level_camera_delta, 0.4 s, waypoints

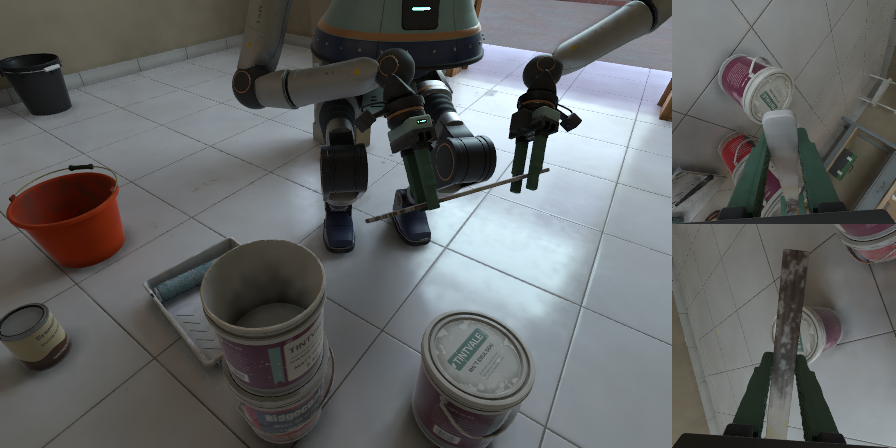R 154 361 510, 25 77 -59, -31 64 71, 24. L 349 371 584, -22 66 -71, 30 -65 -70, 27. Camera 819, 0 62 78, 100 0 0

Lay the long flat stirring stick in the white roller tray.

R500500500500500500476 L500500500500500500533
